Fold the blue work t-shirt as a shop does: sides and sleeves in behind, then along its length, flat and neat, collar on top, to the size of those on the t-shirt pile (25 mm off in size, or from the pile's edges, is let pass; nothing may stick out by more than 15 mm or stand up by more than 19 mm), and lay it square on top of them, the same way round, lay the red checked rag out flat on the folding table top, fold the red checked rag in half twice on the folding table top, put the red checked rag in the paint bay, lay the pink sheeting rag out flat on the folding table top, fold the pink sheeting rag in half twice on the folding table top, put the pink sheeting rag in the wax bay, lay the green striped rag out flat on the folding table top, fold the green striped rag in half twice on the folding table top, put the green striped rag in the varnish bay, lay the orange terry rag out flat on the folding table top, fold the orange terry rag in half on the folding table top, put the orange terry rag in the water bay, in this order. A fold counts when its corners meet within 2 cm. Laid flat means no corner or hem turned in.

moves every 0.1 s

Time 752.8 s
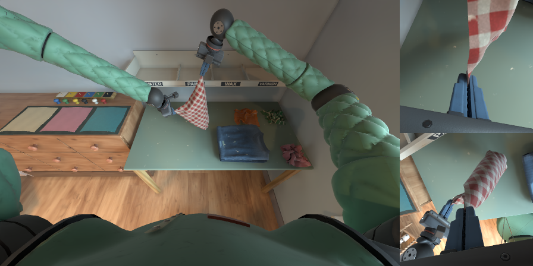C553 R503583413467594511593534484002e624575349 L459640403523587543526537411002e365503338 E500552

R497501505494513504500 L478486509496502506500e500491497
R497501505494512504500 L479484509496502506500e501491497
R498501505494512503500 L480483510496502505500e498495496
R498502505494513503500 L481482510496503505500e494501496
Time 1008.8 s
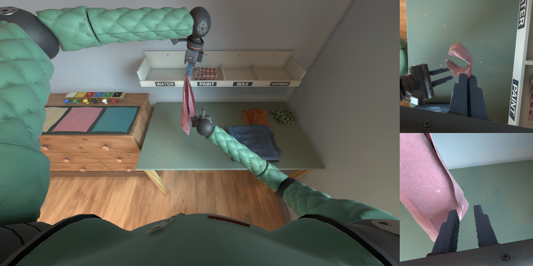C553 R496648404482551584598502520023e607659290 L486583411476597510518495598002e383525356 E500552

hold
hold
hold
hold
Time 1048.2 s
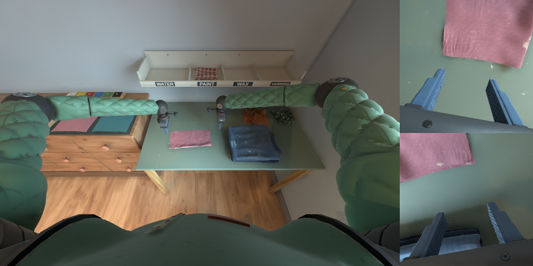C553 R535687417500600500501500600060e625569350 L440687406500600500500500400060e353573334 E500552

R482507492500499500500 L510507498501499500500
R472512489500498500500 L514512498500498501500
R466515488500498500503 L517515498500498501505
R468516489500498500500e469517510 L516515499500498500500
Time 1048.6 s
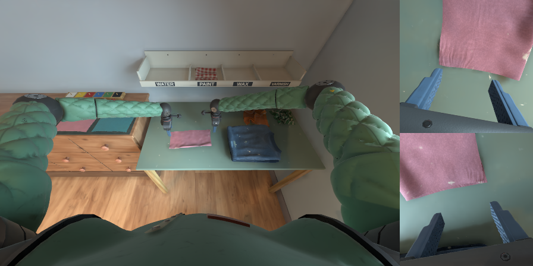C553 R524692414501600499499501600067e617574353 L446692405499600500502500400068e358577337 E500552

R472515490500497500503e471515509 L514515499500498500503
R480515491e476516506 L511515498500498500500
R486515492500498500500e480517503 L510515497500498500500
R492514495e483515502 L506514498501498500500
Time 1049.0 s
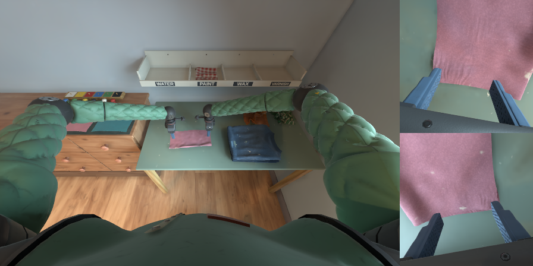C553 R514700410501600499496501600070e609578355 L451700405499600499506500400071e363582339 E500552

R497514497501499501500 L503514498501498500500
R499515498 L501515498
R500514498500499500505 L501513500500500500504
R500511499 L500511500
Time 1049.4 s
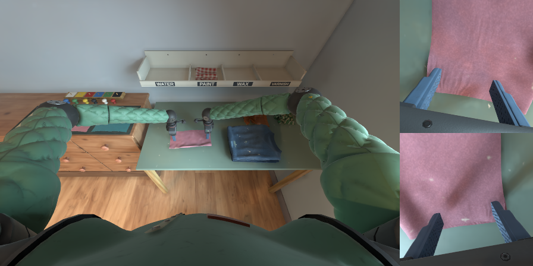C553 R513707409500600499494501600070e606583355 L451707405499600500507500400071e365586339 E500552

R501507500 L500507499
R501504499500500500497 L500504499500500500497
R501503499 L501502499
L501501499
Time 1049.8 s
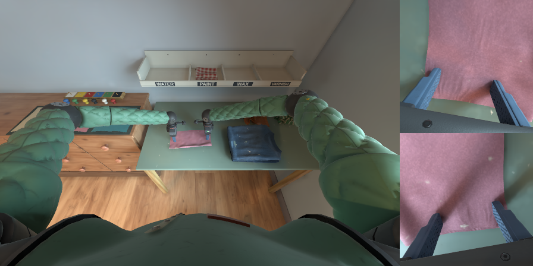C553 R513709410501600499494501600072e605585355 L451710405499600500507500400072e366587339 E500552

R501501498 L500501499
hold
hold
R501501499500499500500 L501501497500499500500
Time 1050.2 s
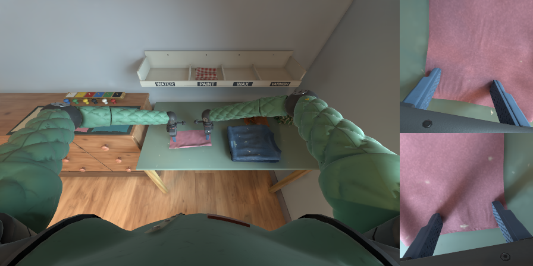C553 R513709410501600500494500600072e605585355 L451710406499600500507500400072e366588339 E500552

R501501499500498500500 L501501495500498500500e507503504
R501501499500497500500 L501501492500496500500
R502501500500496500500 L502500490500495500500
R502501501500495500500 L503500489499495500500
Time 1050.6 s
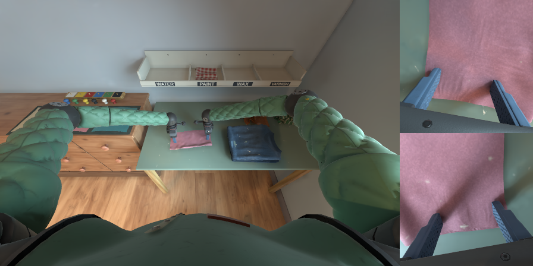C553 R513709410501600500489500599072e605585355 L452710403500600500513500401072e365587339 E500552

R503501501500495500500 L503501490500495500500
R503501500500495500500 L503500490500495500500
R503501500500495500500 L504500489499495500500
R502501500500495500500 L504500489500495500500
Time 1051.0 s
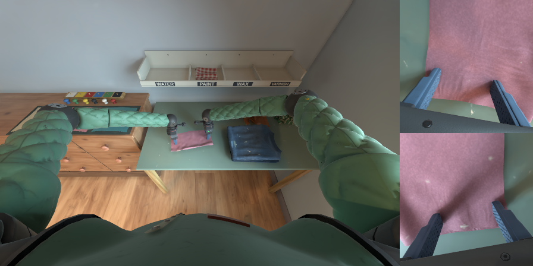C553 R514709411501600500481500598072e605584355 L453710399500600500521500402072e364588338 E500552

R502501501500495500500 L504500488500495500500
R501501501500494500500 L504500489500495500500
R501501501500495500500e491504502 L504500489500495500500
R501501500500495500500e491503502 L504500489499495500500
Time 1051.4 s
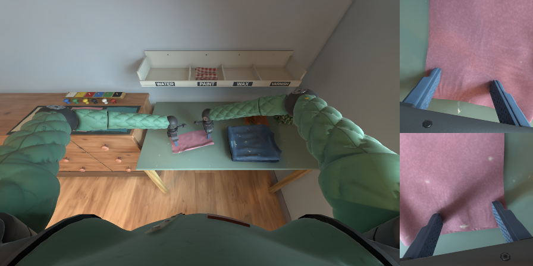C553 R513709412501600500474500597072e604584356 L454709395500600500528500404072e363588337 E500552

R502501500500495500500 L504500489499495500500
R502501500500495500500 L504500489500495501500
R501501500500495500500 L503501489500496501500
R501501500500496500500 L503501491500496500500
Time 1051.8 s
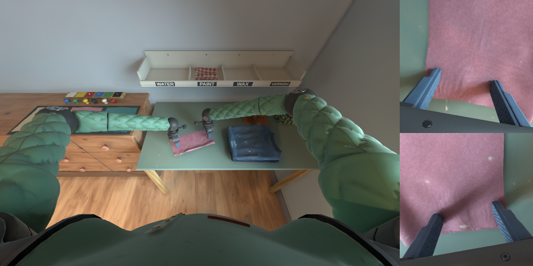C553 R514709412501600500467500595072e604583356 L455710391499600500534500406072e362589336 E500552

R501501499500497500500 L502501493
R501501499500498500500
hold
L501501498
hold
L501501498500499500500
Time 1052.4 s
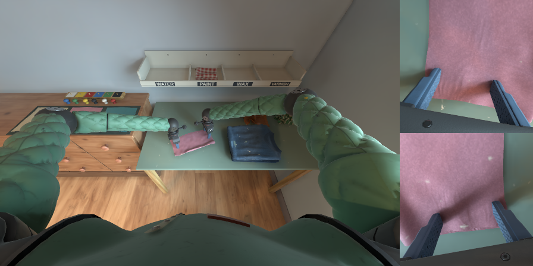C553 R514709413501600500465500594072e604584356 L456710390499600500536500407072e362590335 E500552

R501501499500498500500 L502501496500498500500
R501501499500497500500 L503501494500497500500e506501504
R500501500500496500500 L504501490500496500500e505504502
R500501500500494500500 L505501488500495500500e504506500
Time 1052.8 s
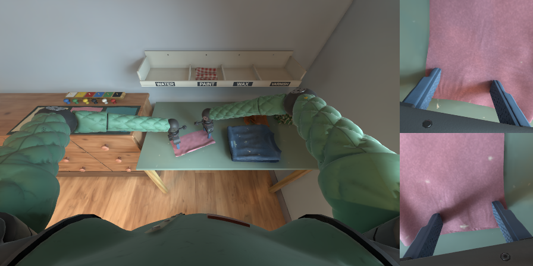C553 R513709413501600500462500592072e603584356 L457710388499600500540500408072e362590335 E500552

R500501500500494500500 L505501487500494500500
R500501500500494500500 L505501488500494500500
R499501499500494500500 L506501487500494500500
R499501499500494500500 L506501488500494500500
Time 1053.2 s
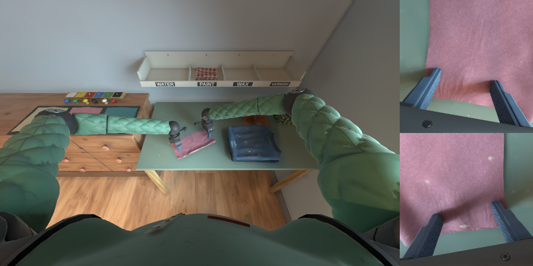C553 R513709413501600500454500589072e602584357 L459710384499600500548500412072e361591334 E500552

R499501500500494500500 L506501488500494500500
R499501500500494500500 L506501487500494500500
R499501499500493500500 L507502487500494500500
R500501499500493500500 L507502488500494500500
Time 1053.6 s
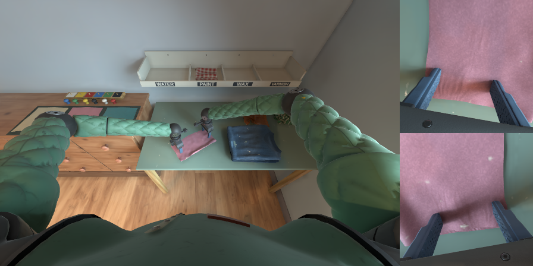C553 R512710414501600500446500584072e602584357 L461710379500600500556500417072e361593333 E500552

R500501500500494500500 L506502488500494500500
R499501500500494500500 L506502489500494500500
R499501499500494500500 L507501488500494500500
R499501499500494500500 L507501488500494500500
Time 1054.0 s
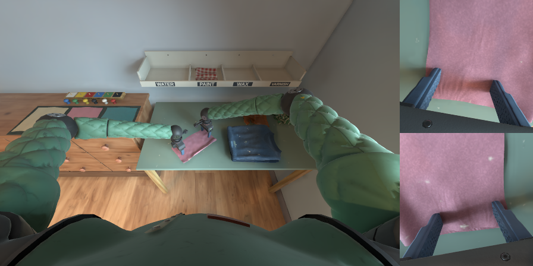C553 R511710414501600500438500579072e601584357 L463710375500600500563500423072e361595332 E500552

R499501499500494500500e490505502 L507501489500494500500
R498501499500493500500 L507501488499494500500e507505503
R498501499500493500500 L507501488499494500500
R498501499500494501500 L508502489500494500500
